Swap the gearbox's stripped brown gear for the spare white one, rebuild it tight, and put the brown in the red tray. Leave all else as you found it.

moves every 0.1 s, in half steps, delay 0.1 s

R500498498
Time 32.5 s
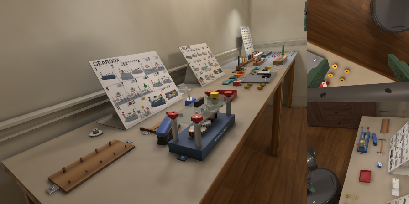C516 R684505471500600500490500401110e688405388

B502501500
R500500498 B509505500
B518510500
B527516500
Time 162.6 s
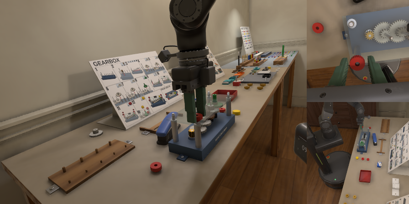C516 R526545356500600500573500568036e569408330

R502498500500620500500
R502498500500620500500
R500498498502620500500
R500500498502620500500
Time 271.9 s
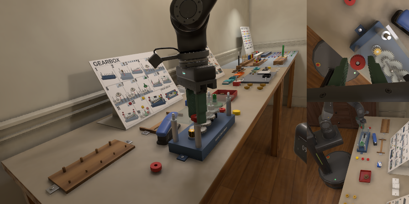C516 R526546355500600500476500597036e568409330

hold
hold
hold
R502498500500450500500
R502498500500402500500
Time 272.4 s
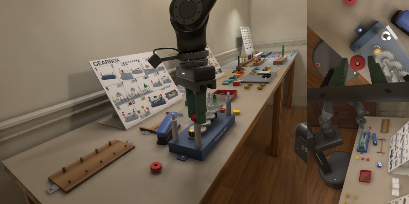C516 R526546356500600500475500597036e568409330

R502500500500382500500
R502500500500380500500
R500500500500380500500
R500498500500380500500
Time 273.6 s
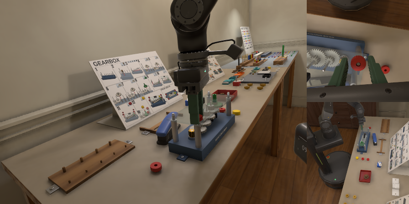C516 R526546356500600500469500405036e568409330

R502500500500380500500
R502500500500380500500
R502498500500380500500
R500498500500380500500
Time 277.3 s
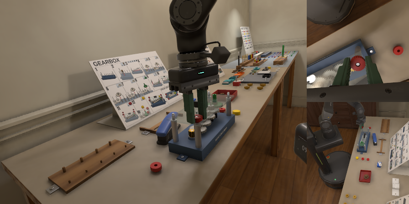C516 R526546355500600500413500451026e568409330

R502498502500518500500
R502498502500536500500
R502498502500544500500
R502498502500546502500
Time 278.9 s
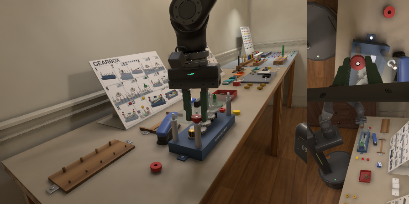C516 R526546356500600499408500539026e568409330

hold
hold
R502500500500520500500
R502500500500544500500
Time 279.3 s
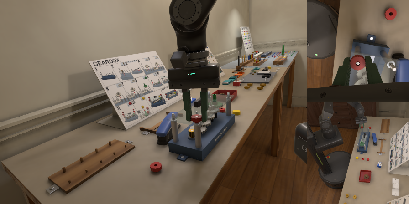C516 R526546356500600500408500539026e568409330

R502500500500558500500
R500498498500558500500
R500498498500542500500
R500498500500522500515
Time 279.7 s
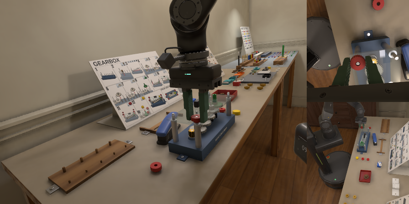C516 R526546355500600499429500570027e568409330

R502498500500510500511
hold
hold
hold
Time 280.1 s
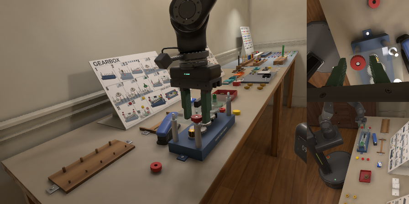C516 R526546355500600499433500574038e568409330

hold
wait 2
R498480500500488500500
R492462497500472500500
R471466489500444500500
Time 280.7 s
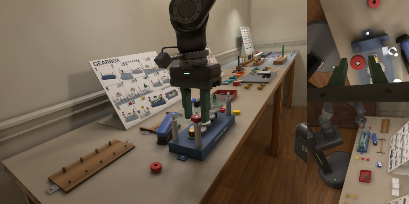C516 R526545355500600499431500572038e569408329

R448486481500420500500
R429506475500408500500
R421522472500406500500
R423540472500406500500
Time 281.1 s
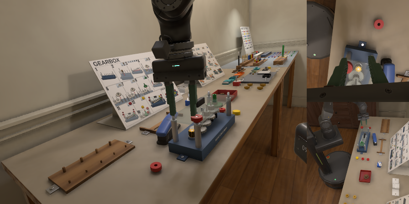C516 R516541352500600500404500527038e567409328

R431556475500406502500
R450570483500406502500
R464578488500408502500
R481574494500418500500
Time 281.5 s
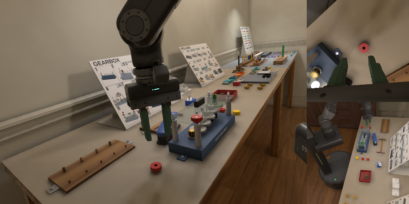C516 R501552347500600500409500459038e550418326

R492558497500434500500
R500532498500462502500
hold
hold
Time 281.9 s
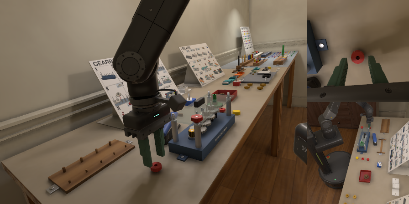C516 R498565346500600500438500421038e539426326

hold
R502512502
R502526502500502500500
R502528500
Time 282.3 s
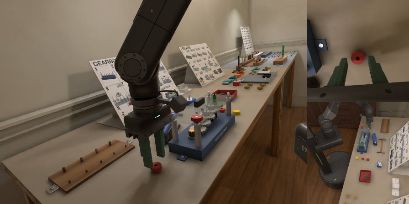C516 R498566346500600500439500421038e539426326

R502520500
R502510500
hold
hold
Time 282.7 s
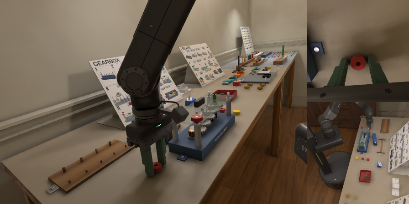C516 R498571346500600500438500422038e535429327

R502498500500500500478
hold
hold
hold
hold
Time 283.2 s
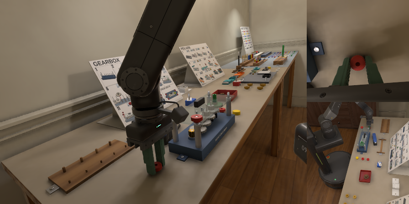C516 R498571346500600500438500422027e535429327

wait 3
R502478500500494500500
R502456500500480500500
R502444500500446500500
R502442502500414500500
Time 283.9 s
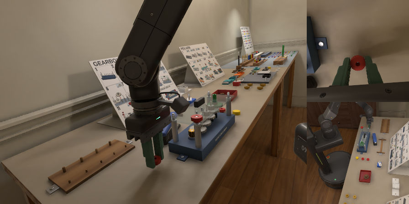C516 R498565346500600500447500415026e539426326

R502442502500398500500
R504442504500394500500
R507442507500394500500
R509442511500394500500
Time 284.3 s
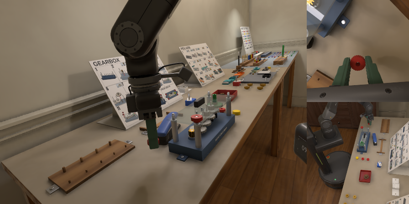C516 R498553347499600500520500402026e548419326

R514444517500394500500
R518448520500394500500
R523454526502394500500
R526462533502394500500
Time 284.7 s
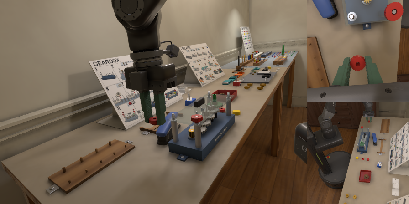C516 R501541351499600500583500445026e557414327

R531474541500396500500
R535484545500396500500
R535494545502394500500
R533504543502396500500
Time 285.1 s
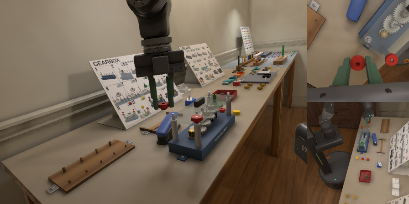C516 R508536360500600500598501519026e564410330

R526520533500406500500
R518530522500422500500
R509522511502454500500
R504506504
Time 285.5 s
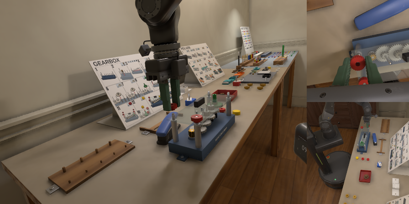C516 R513541366500600500568500574026e564411334

R502498500500498500500
R502498498
hold
hold
R502500500
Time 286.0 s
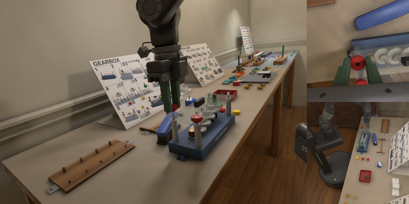C516 R513541366500600500566500575026e563412334

R502504498
R502508498
R502508498
R502510500
R502510500
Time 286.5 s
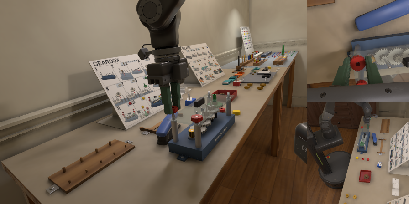C516 R513543366500600500566500575026e562412335

R502512500
R502508500
hold
hold
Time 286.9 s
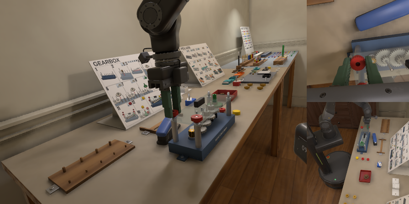C516 R513545366500600500566500575026e560413335

R502500502502548500500
R502500502502598500500
R502500500500620500500
R502500500502620500500
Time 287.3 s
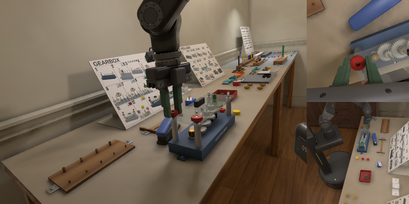C516 R513545366500600500587500549026e560413335

R502500500502620500500
R502500500500620500500
R502500500500620500500
R502500500500620500500
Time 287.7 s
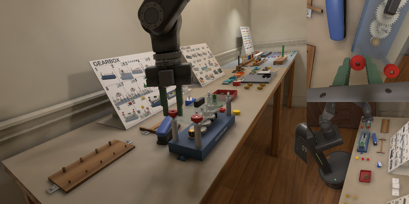C516 R513545366500600500593500462026e561413335

R502500500500620500500
R502500500500620500500
R502500500500620500500
R502500500500620500500
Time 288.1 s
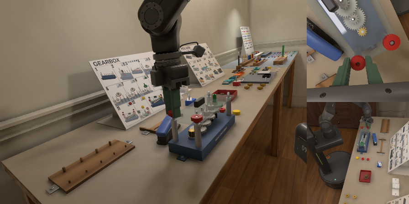C516 R513545366500600500529501404026e560413335

R502500500500620500500
R502500500500620500500
R502500500500620500500
R502500500500620502500
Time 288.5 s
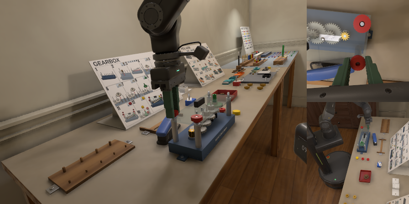C516 R513545366500600500444500417026e560413335

R502500500500620502500
R502500500500620500500
R502500500500620500500
R502500500500620502500
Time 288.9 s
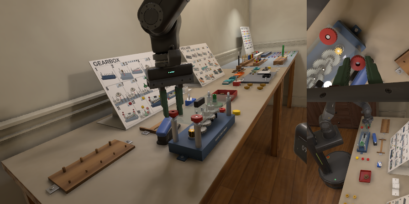C516 R513545366500600500400500491026e560413335

R502500500500620502500
R502500500500620500500
R502500500500620500500
R502500500500614502515
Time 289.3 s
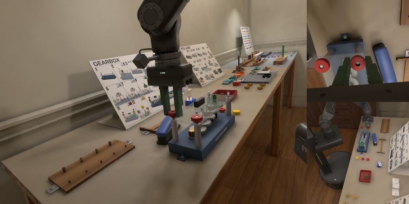C516 R513545366500600500431500572026e560413335

R502500500500576500509
R502500500500536500500
R502500500
hold
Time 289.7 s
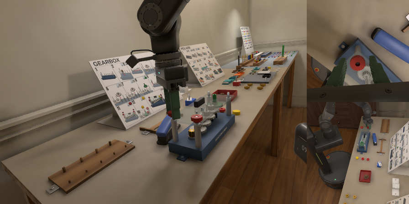C516 R513545366500600500481500598041e560413335

R502498500500500500500
hold
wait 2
R502500500500450500500
R502500500500402500500
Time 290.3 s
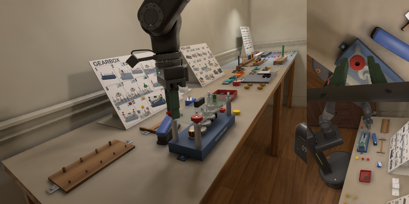C516 R513545366500600500483500598035e560413335

R502498498500382502500
R502498498500380502500
R502498500500380500500
R500498500500380500500
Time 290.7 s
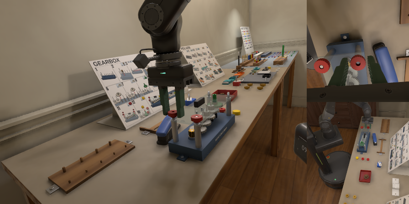C516 R513545366500600500417500556035e560413335

R500498500500380500500
R502500500500380500500
R502500498500380500500
R502498498500380500500
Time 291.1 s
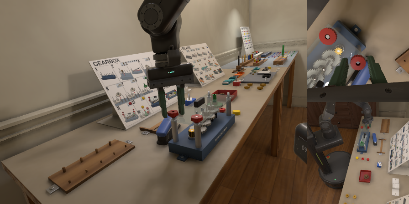C516 R513545366500600500404500471035e560413335

R502498500500380500500
R502498500500380500500
R502498500500380500500
R502498498500380500500
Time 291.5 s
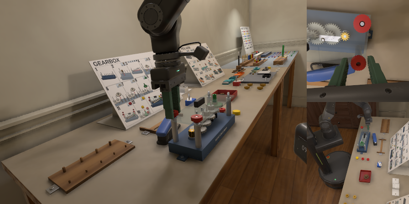C516 R513545366500600500462500407035e560413335

R502500500500382500500
R502500500500382502500
R502498500500380502500
R502498498500380500500
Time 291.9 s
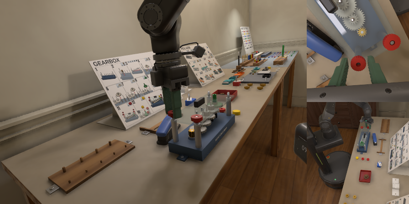C516 R513545366500600500548500412035e560413335

R500498498502380500500
R500498500502380500500
R502498500500380500500
R502500500500380500500
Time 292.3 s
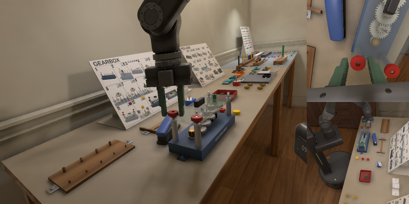C516 R513545366500600500598500482035e560413335

R502500500500380500500
R502498498500388500480
R502498500500424500500
R502498500500464500500
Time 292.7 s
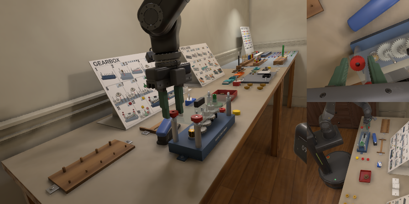C516 R513545366500600500577500564035e560413335

R502498500500488500500
hold
hold
hold
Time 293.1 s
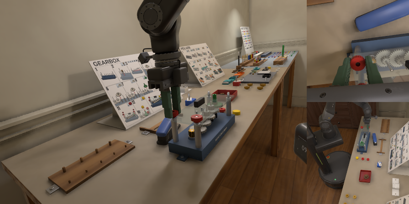C516 R513545366500600500565500576026e560413335

hold
R504498500500550500500
R504498500500600500500
R504498500500618500500
R502498500500620500500
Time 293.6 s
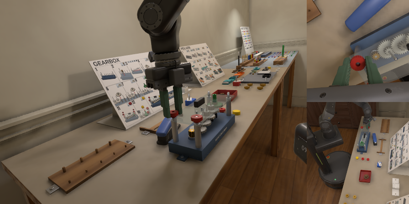C516 R513545366500600500592500538026e560413335

R502498500500620500500
R502498500500620500500
R502498500500620500500
R502500500500620500500
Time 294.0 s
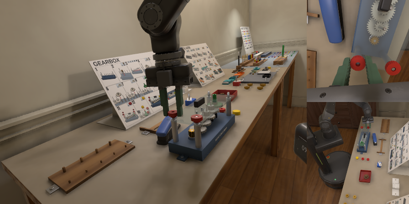C516 R513545366500600500588500452026e560413335

R502500500500620500500
R502500500500620500500
R502500500500620500500
R502500500500620500500
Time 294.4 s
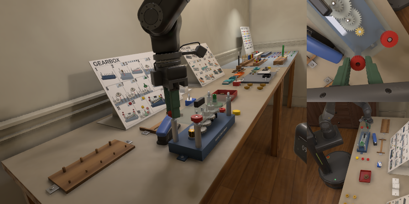C516 R513545366500600500518500402026e560413335

R502500500500620500500
R502500500500620500500
R502500502500620500500
R502500502500620500500
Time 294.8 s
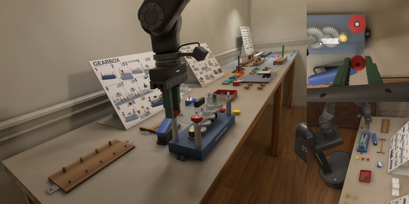C516 R513545366500600500435500424026e560413335

R502500502500620500500
R502500502500620500500
R502500502500620500500
R502500502500620500500
